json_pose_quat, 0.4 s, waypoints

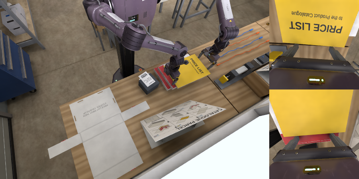R 452 112 94, 1 5 -100, 100 -5 0, 110. L 467 430 94, 0 -5 -100, -100 5 0, 110. Base. Camera 743 -337 908, -36 19 -91, 46 89 1
{"right": {"position": [0.452, 0.112, 0.094], "rotation": [0.016, -0.724, -0.689, -0.019], "gripper": 0.110}, "left": {"position": [0.467, 0.430, 0.094], "rotation": [0.017, 0.690, -0.723, 0.016], "gripper": 0.110}, "base": [0.000, 0.000, 0.000]}

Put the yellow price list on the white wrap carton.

{"right": {"position": [0.452, 0.120, 0.094], "rotation": [0.017, -0.727, -0.686, -0.019]}, "left": {"position": [0.466, 0.422, 0.094], "rotation": [0.018, 0.687, -0.726, 0.018]}}
